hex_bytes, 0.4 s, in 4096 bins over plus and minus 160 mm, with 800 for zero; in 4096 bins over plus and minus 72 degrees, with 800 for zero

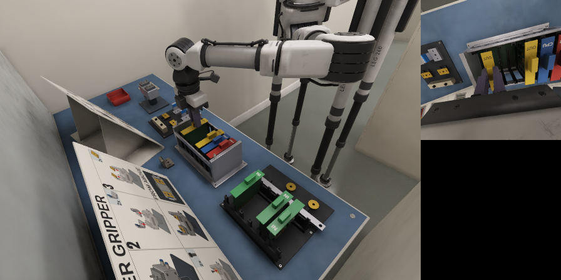R -97 418 536, 0 100 1, 61 1 -79, 11. Base. Camera 535, -8 68 73, 99 12 0

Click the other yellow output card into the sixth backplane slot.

7FF8067E67FB806802C35800800800
